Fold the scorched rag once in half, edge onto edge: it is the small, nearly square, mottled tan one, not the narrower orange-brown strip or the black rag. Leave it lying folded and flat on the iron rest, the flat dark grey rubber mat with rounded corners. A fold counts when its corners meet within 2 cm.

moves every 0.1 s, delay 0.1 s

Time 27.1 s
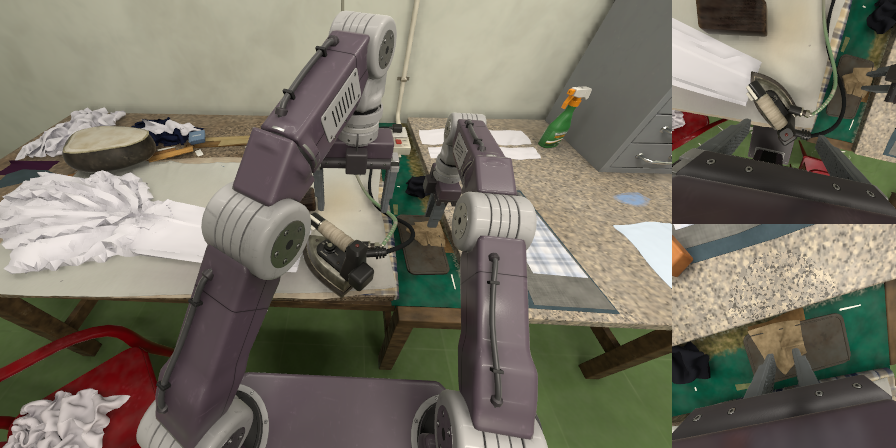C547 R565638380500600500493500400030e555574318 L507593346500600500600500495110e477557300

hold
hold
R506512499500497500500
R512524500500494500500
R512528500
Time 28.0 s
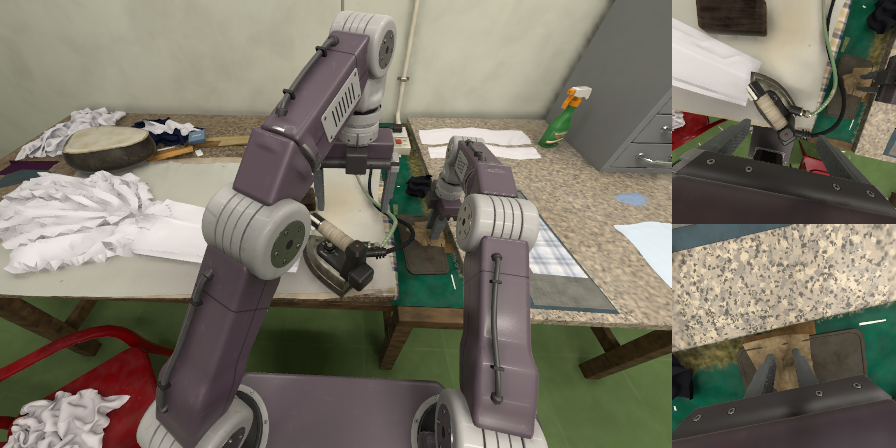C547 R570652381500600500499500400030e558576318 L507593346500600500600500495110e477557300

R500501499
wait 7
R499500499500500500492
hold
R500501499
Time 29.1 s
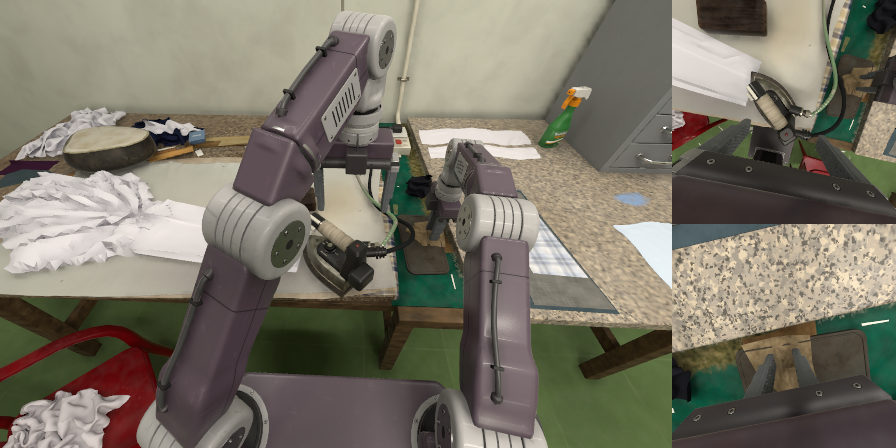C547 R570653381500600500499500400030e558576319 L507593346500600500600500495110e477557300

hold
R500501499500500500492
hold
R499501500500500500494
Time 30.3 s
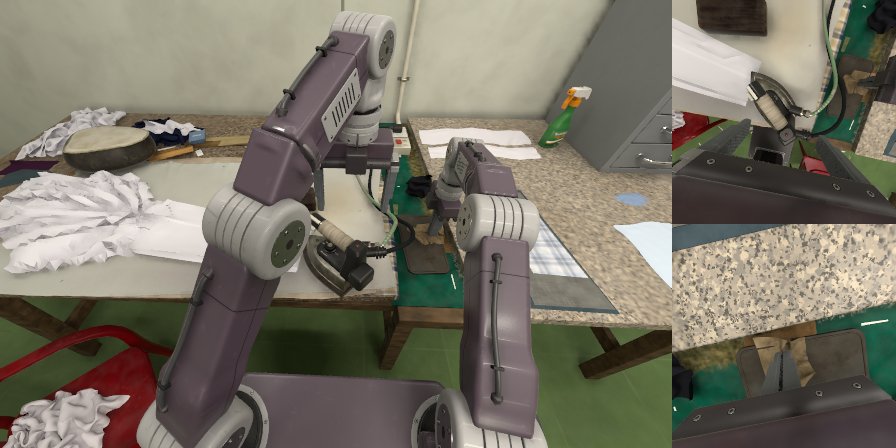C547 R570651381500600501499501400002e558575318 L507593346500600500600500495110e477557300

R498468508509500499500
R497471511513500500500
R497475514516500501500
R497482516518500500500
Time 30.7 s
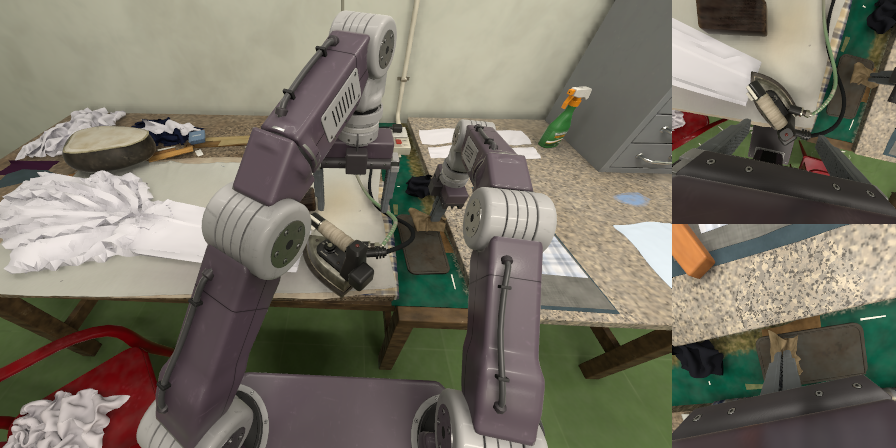C547 R569639385500599514499514401002e557568313 L507593346500600500600500495110e477557300

R497490518518500500500
R496496519518500500500
R497498518517500500500
R498499510511500500500
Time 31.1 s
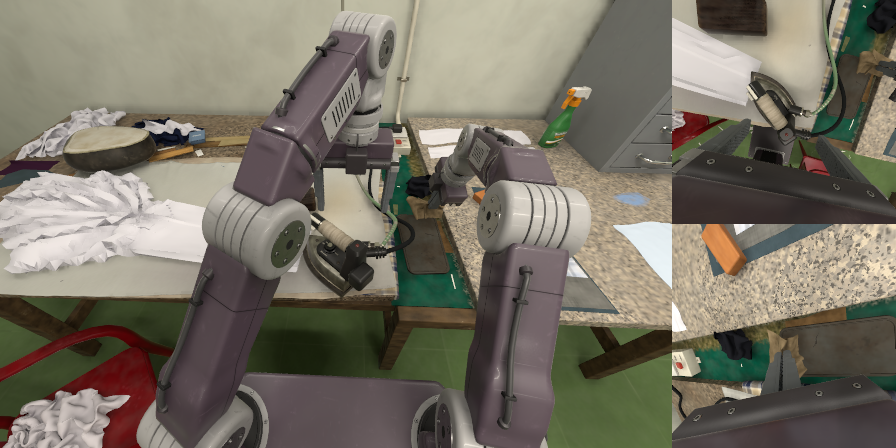C547 R568634393500592538499538408002e555559305 L507593346500600500600500495110e477557300

R499499503
hold
hold
R499499499
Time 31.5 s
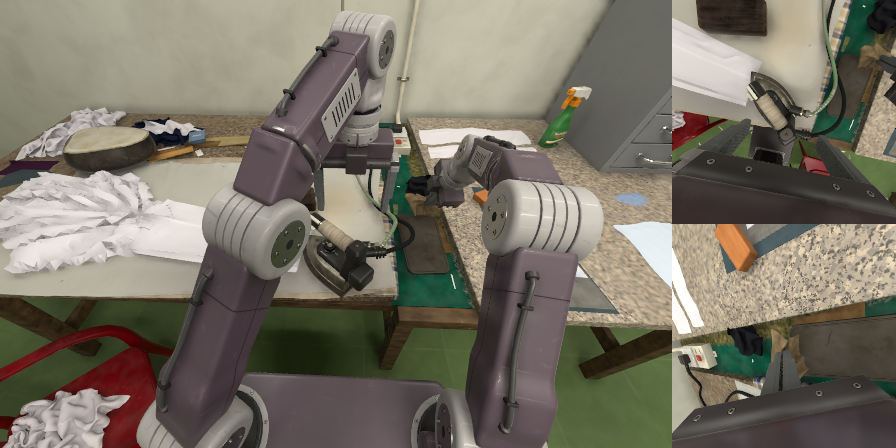C547 R568634396500588547499547412002e555558303 L507593346500600500600500495110e477557300

hold
hold
hold
hold
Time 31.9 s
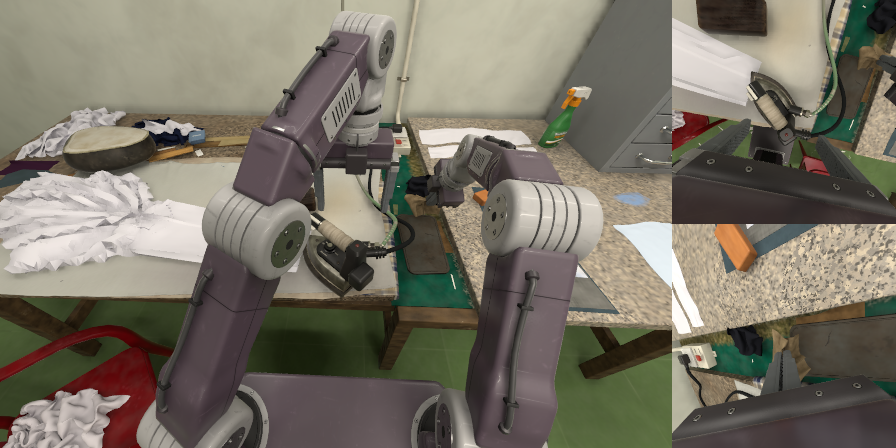C547 R567634396500588547499547412002e555558303 L507593346500600500600500495110e477557300

hold
hold
hold
hold
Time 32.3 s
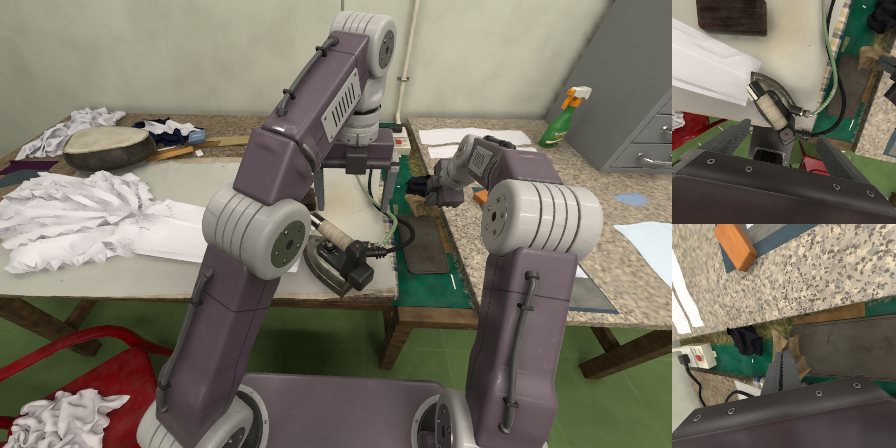C547 R567634396500588547499547412002e555558303 L507593346500600500600500495110e477557300

hold
R494501487496493499500
R488503475492486499500
R485504470491484499500
R486505470490484499500
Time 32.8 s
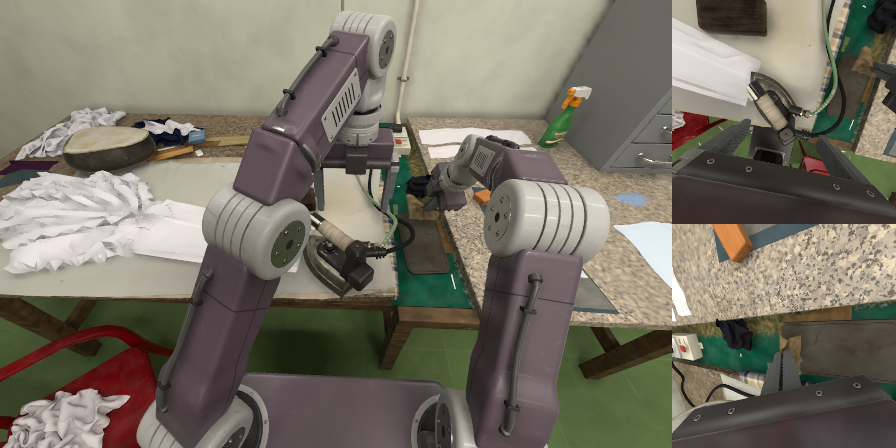C547 R565635389496591541511541409002e555556302 L507593346500600500600500495110e477557300

R487508469489483498500
R487509469490483497500
R489511472491483497500
R492513478491485497500
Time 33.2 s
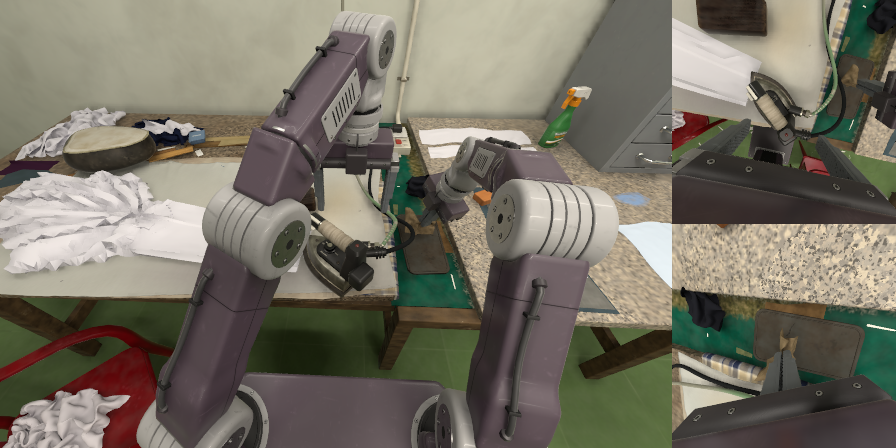C547 R559639377491596526534528410002e554555299 L507593346500600500600500495110e477557300

R497518490495491496500
R501521502499498496500
R504520510502501495500
R507517515503501494500
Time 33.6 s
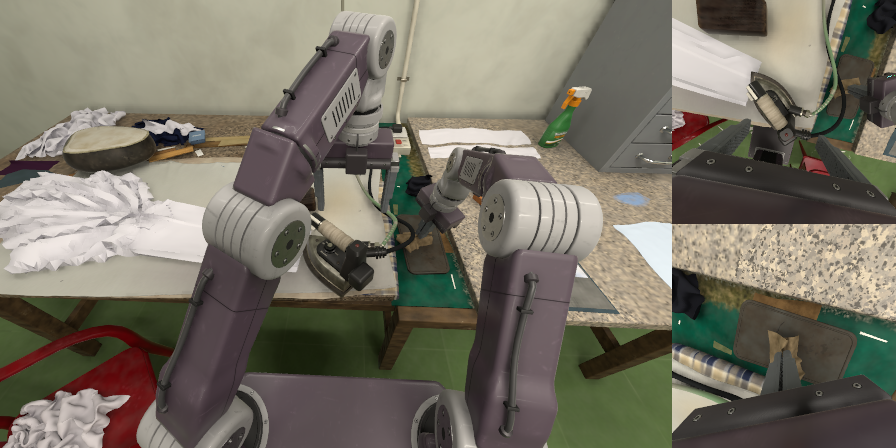C547 R559647375494598520545520413002e553556302 L507593346500600500600500495110e477557300

R509510518503501495500
R510504519503501497500
R511500519
R511499520
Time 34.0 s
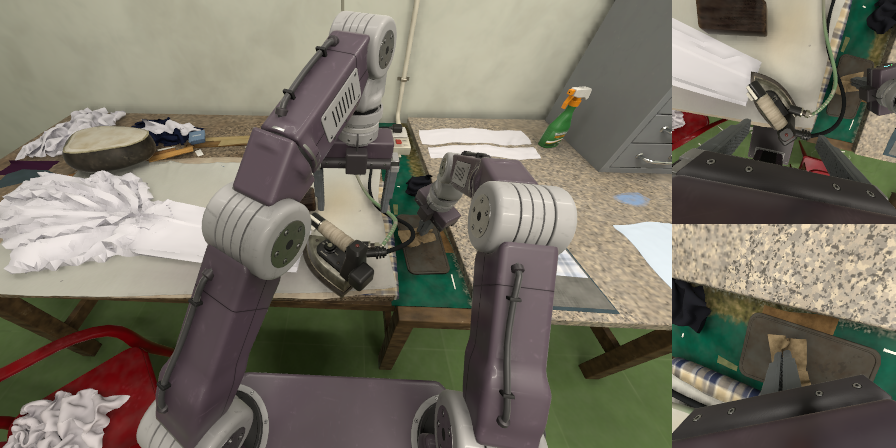C547 R563651382500597523545521413002e553561307 L507593346500600500600500495110e477557300

R511499520501500500500
R511499520
R511499520502500500500
R510499519
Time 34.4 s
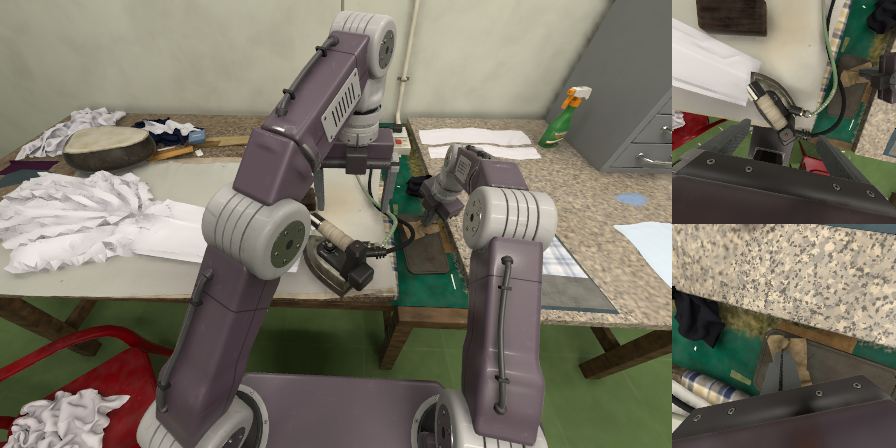C547 R568651391499597523545521413002e556568313 L507593346500600500600500495110e477557300

R506499512
hold
hold
hold
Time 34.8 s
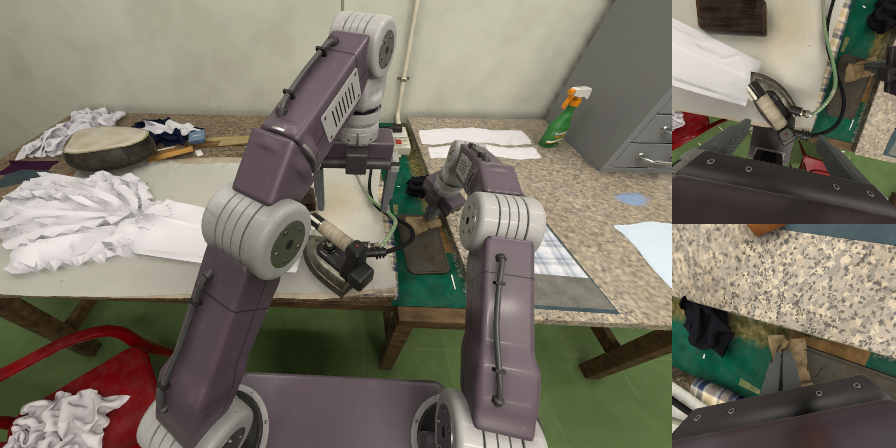C547 R570651395499597525545522413002e558574317 L507593346500600500600500495110e477557300

hold
hold
R500486495500503502500
R500474491499508503500
R500472487498515505500
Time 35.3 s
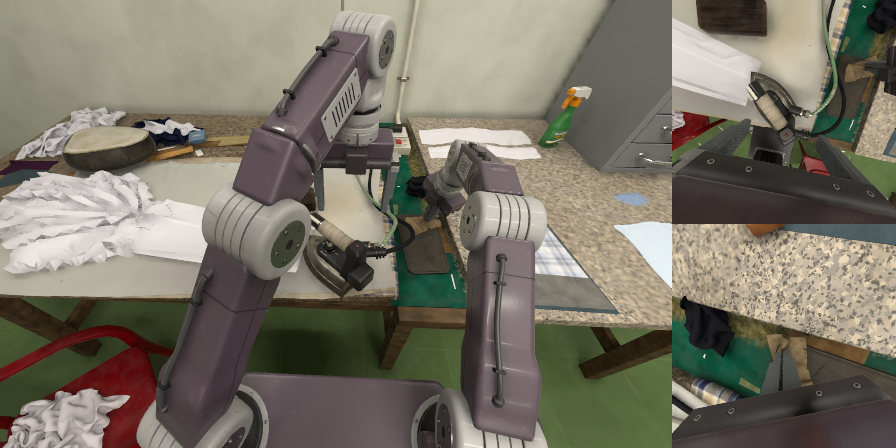C547 R570649395499597525543523413002e558573316 L507593346500600500600500495110e477557300

R501477486498521507500
R501482486497526509500
R501485485496529510500
R500488485496530511500
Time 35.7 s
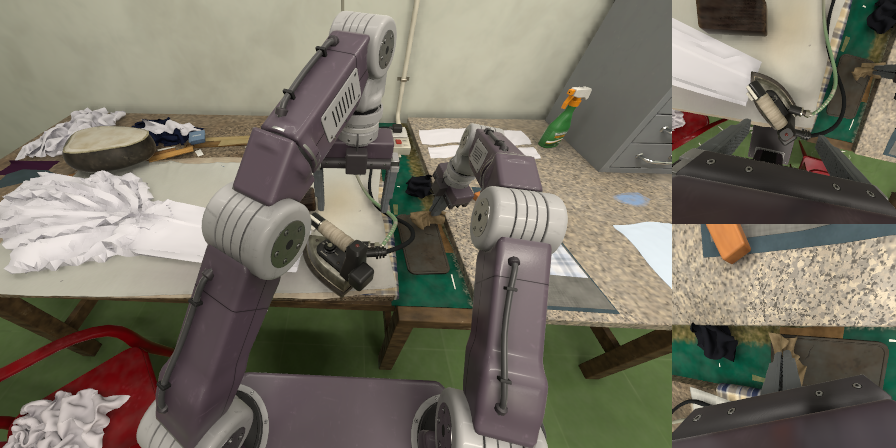C547 R571639390496597523514523404002e559568312 L507593346500600500600500495110e477557300

R498490484496530511500
R496492485495530511500
R494494486493529512500
R492496487492529513500
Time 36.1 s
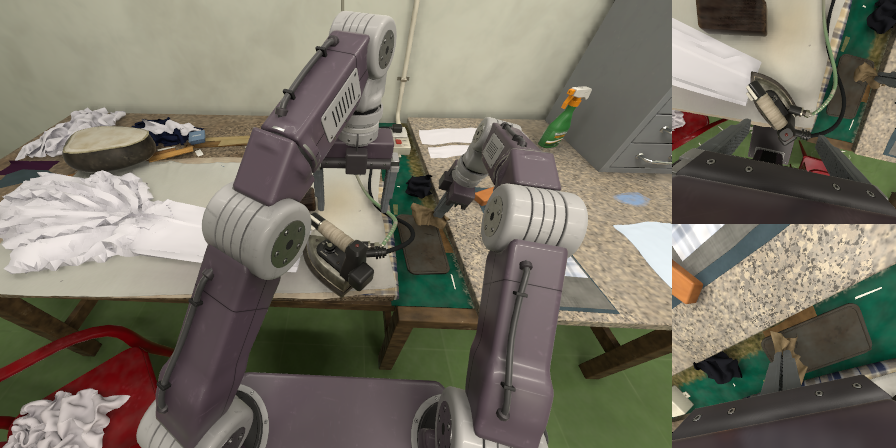C547 R570635384490597520468516407002e560564309 L507593346500600500600500495110e477557300

R491498488491529513500
R489499489491529514500
R487500490491528514500
R485502490489527512500
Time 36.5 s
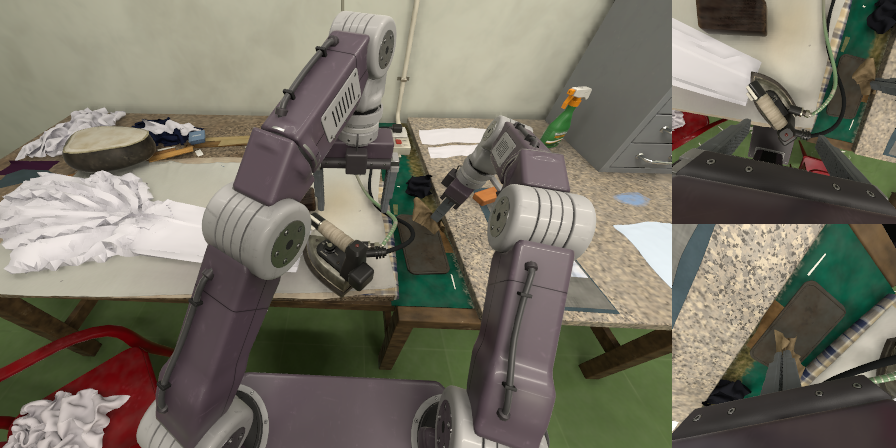C547 R567634379478597515430495428002e562564308 L507593346500600500600500495110e477557300

R483503490486526512500
R481505492484526512500
R481506493483526512500
R479506494483525512500
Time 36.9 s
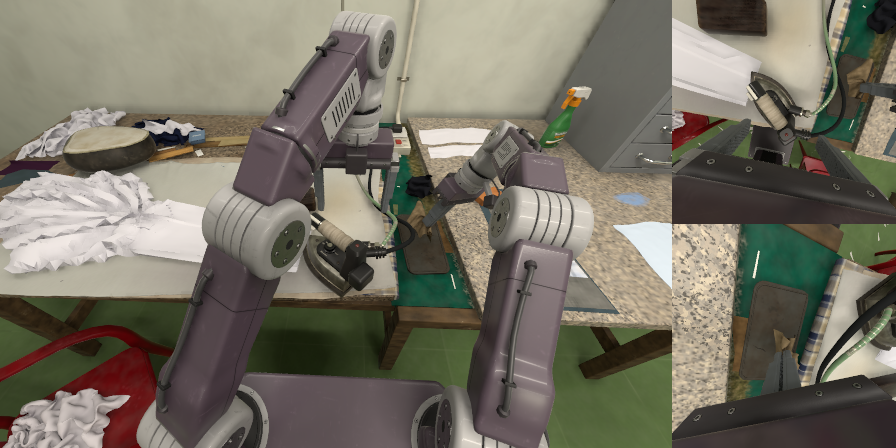C547 R559636375464593506411468469002e564568311 L507593346500600500600500495110e477557300

R480505495484523511500
R487503497490515507500
R495501498
hold
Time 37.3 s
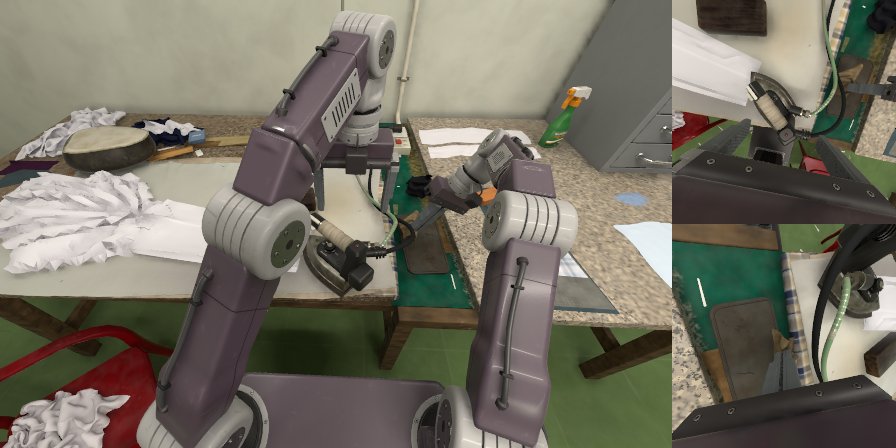C547 R553638374454589500411454500002e564571313 L507593346500600500600500495110e477557300

R499499499500500500500
hold
hold
hold
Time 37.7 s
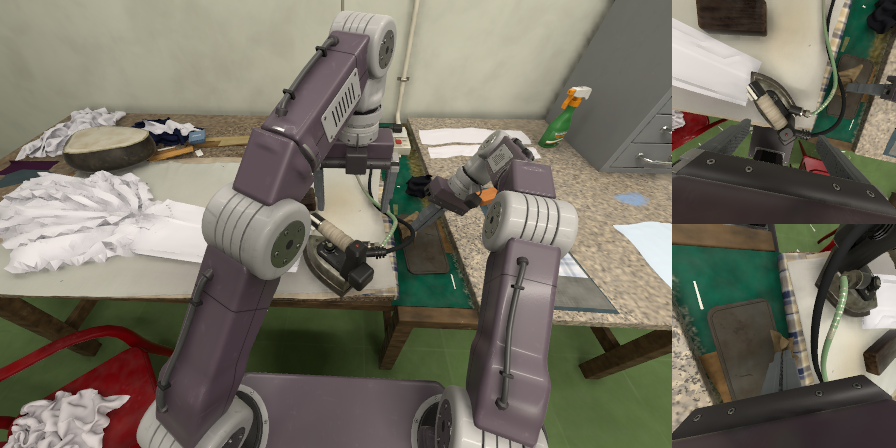C547 R552639374453588500412453501002e564571313 L507593346500600500600500495110e477557300

hold
hold
hold
R510505498
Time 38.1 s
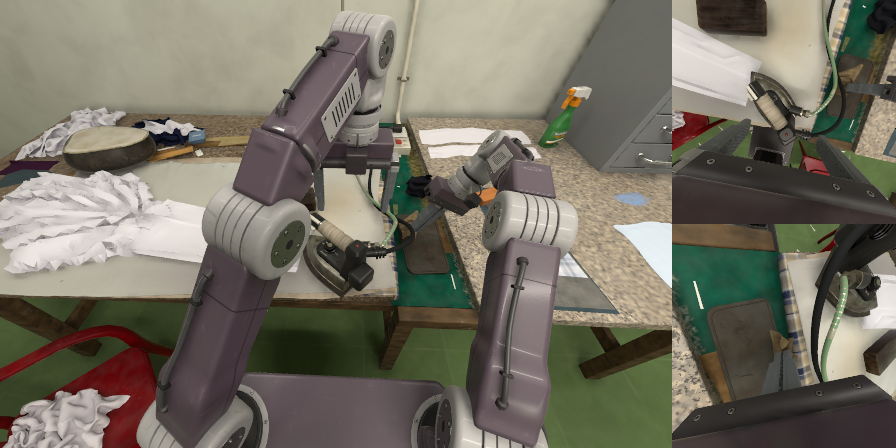C547 R552639374453588500412453501002e564571313 L507593346500600500600500495110e477557300

R520511498
R524514498
R523514498
R521514499
